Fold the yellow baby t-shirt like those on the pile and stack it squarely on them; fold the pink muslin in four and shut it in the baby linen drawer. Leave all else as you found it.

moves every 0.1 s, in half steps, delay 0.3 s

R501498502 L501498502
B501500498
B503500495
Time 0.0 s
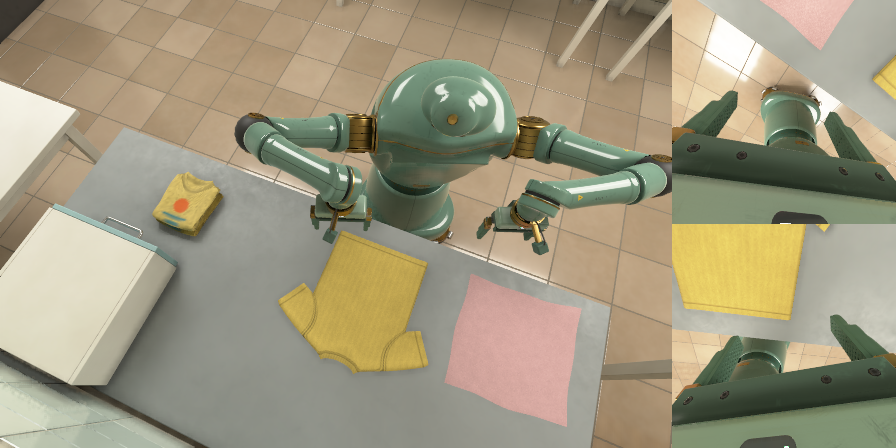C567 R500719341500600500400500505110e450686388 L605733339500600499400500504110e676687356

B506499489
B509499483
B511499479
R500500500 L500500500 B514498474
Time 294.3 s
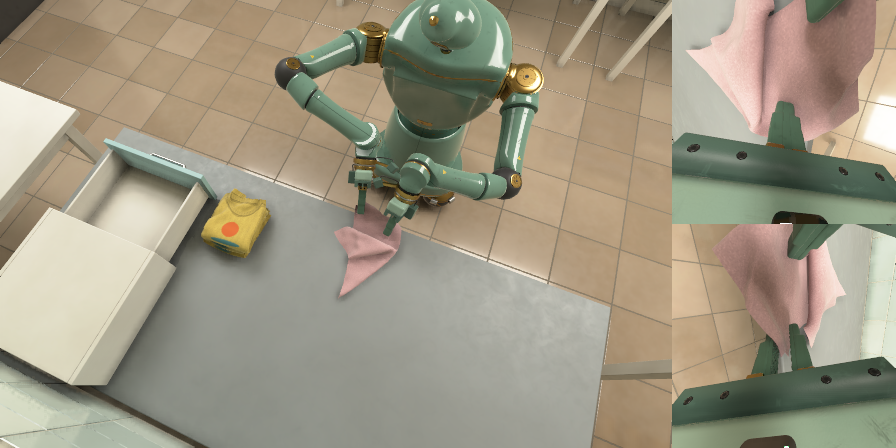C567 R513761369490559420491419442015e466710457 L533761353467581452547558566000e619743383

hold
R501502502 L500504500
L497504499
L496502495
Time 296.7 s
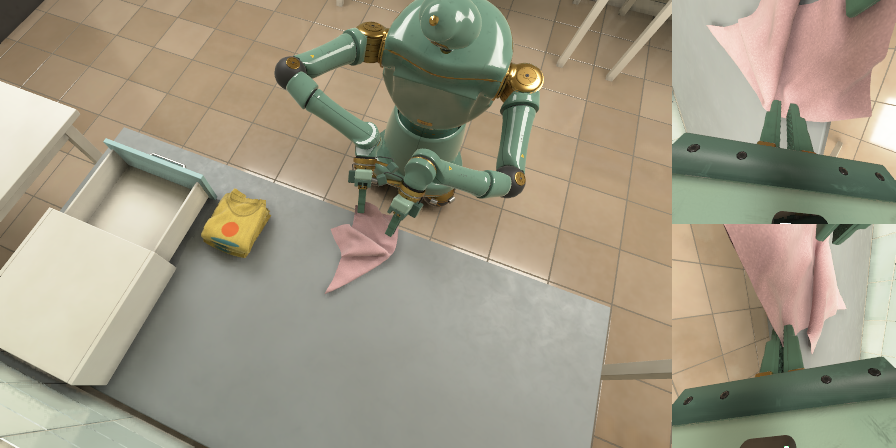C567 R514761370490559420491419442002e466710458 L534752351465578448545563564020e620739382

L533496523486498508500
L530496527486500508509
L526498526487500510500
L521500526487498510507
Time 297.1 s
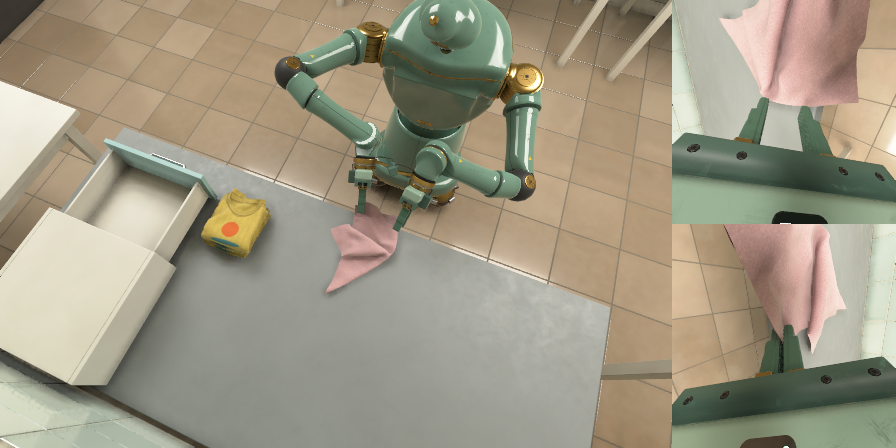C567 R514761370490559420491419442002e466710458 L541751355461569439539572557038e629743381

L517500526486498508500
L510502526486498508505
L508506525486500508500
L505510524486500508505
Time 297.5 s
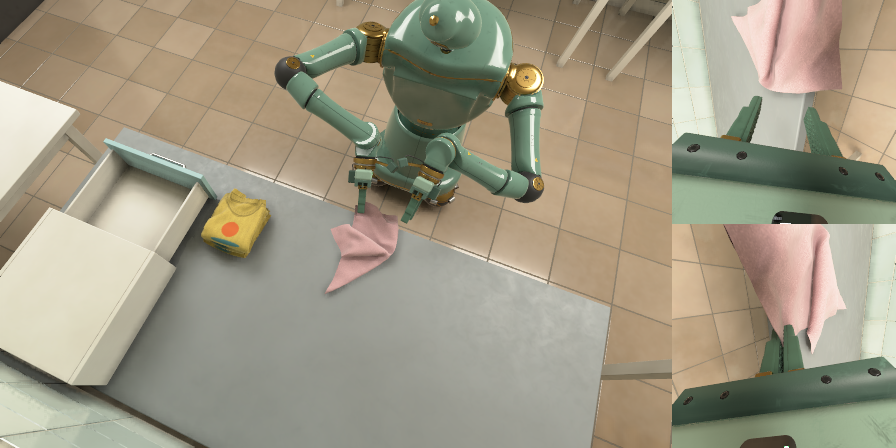C567 R514761370490559420491419442002e466710458 L547750360457559432533581549054e636747382

L503514523486500508500
L500514522488500507504
L499514520490500506500
L498512518491500506500
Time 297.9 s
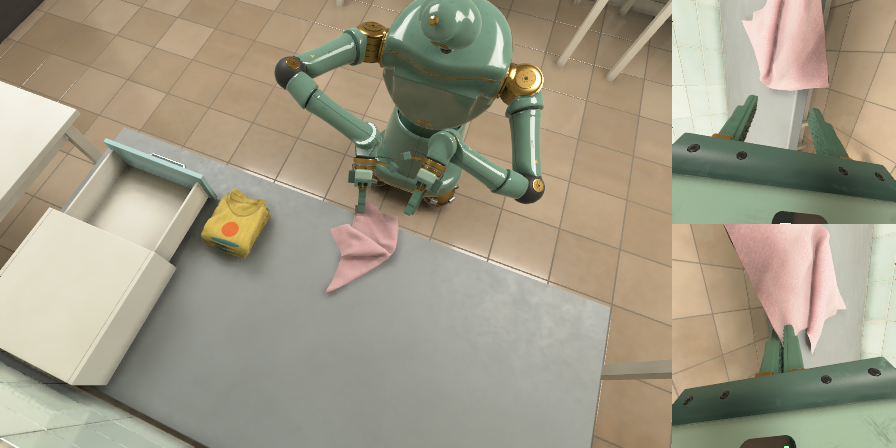C567 R514761370490559420491419442002e466710458 L548752366454549426528587541064e638751383

L498510516491500506500
L497510514493500505500
hold
L499500503498500501505
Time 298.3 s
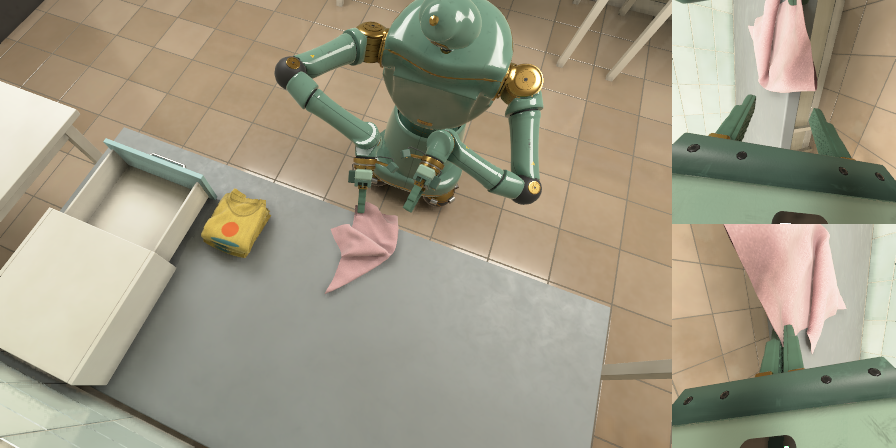C567 R514761370490559420491419442002e466710458 L548755370452541423523591533068e639755385

L501500502500500500500
hold
L500498500500500500497
L500498500
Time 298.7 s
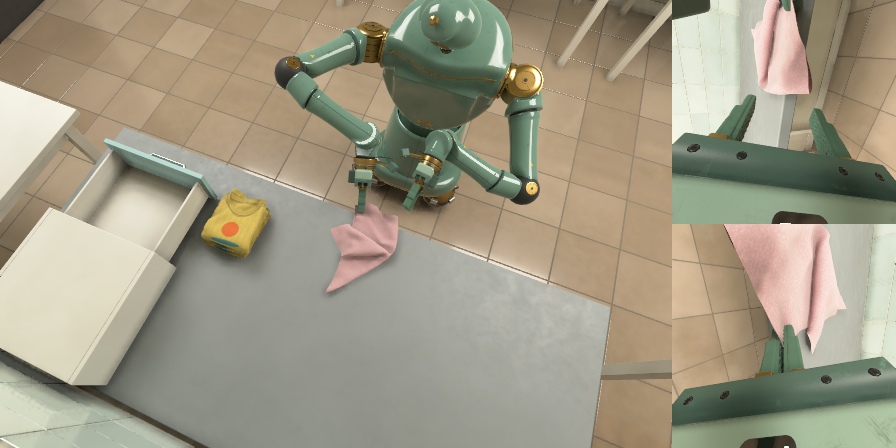C567 R514761370490559420491419442002e466710458 L548756371451537421521593530070e639757386

hold
hold
hold
hold
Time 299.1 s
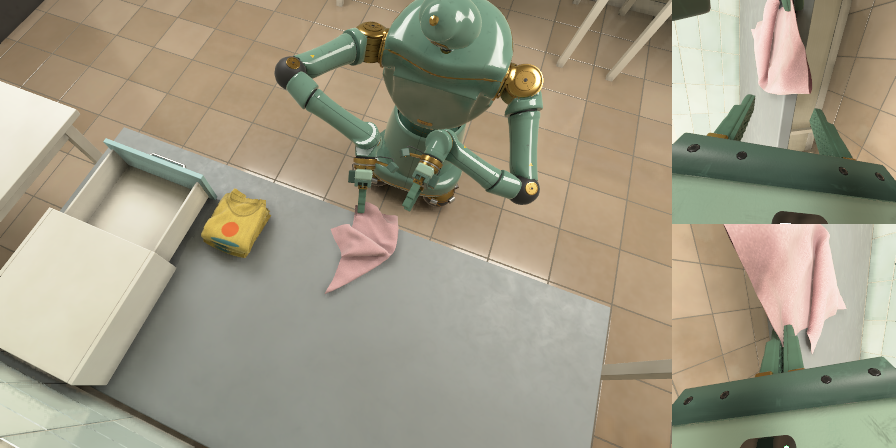C567 R514761370490559420491419442002e466710458 L548756371451537421521593530070e639757386

L500500500
hold
hold
L500500500
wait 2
L501504502500498500500
L498510501
L494516500500496500500
L491518499500494500504
L490518497500492500500
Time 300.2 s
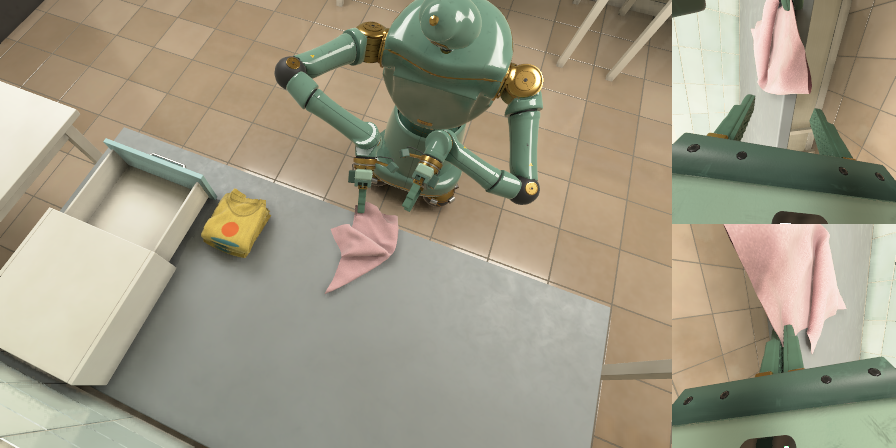C567 R514761370490559420491419442002e466710458 L548757371451537421521593531070e639758386

L490516496500492500500
L487516494500492500500
L484516491500492500500
L483512485500492500500e478498500
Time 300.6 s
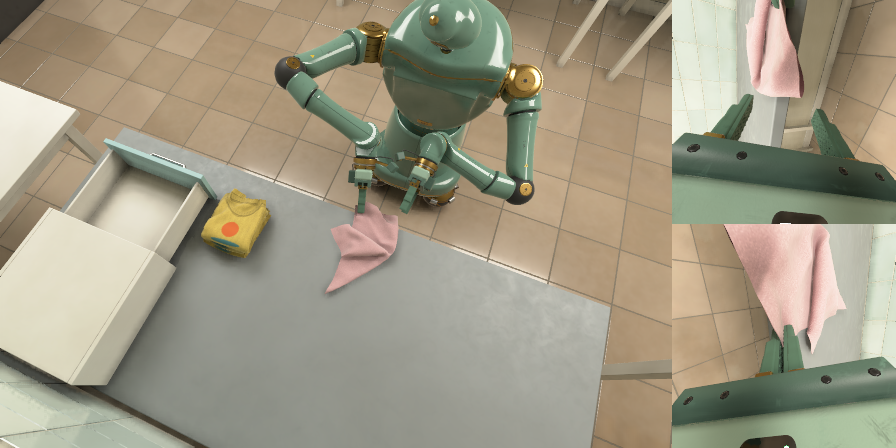C567 R514761370490559420491419442002e466710458 L546760371454537419520593532074e636761387

L482508481500494500503
L483504479500494500500
L485504478500496500494
L487500477
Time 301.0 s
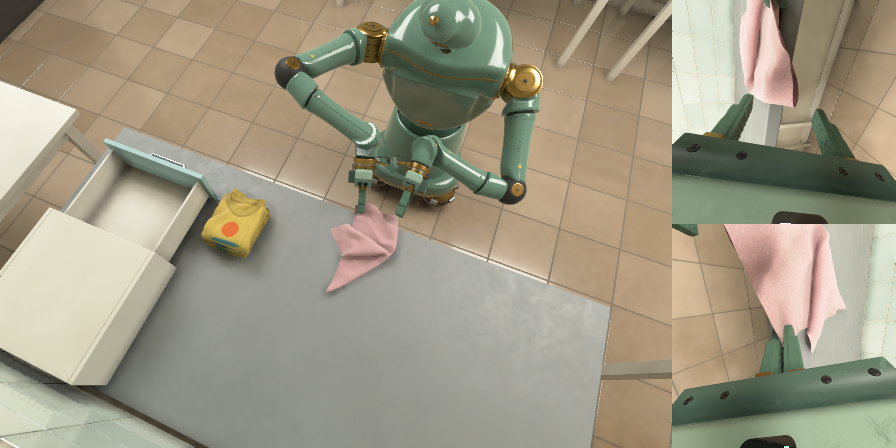C567 R514761370490558420491419442002e466710458 L543764369459537417518593533074e631762388

L490498476
L492498480
L493498483
L496496491500500500500
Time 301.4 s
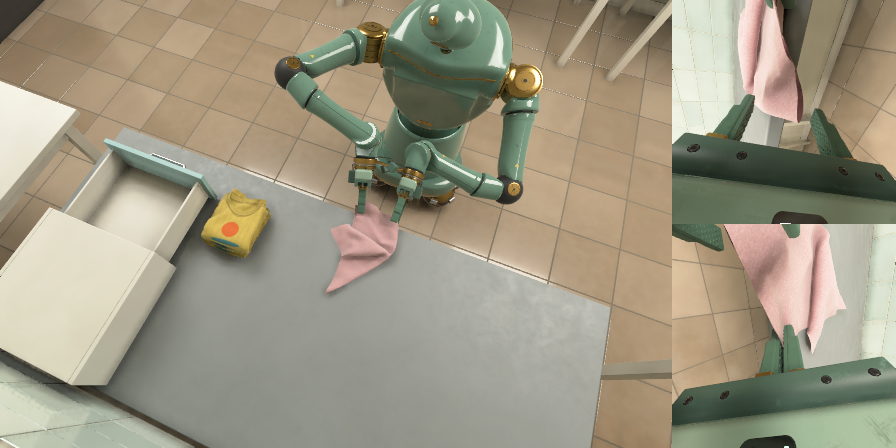C567 R514761370490558420491419442002e466710458 L539765363462537415517593533071e628760387

L499494498500500500495
L501492502502500499500
L501492502504500499495
L501492502
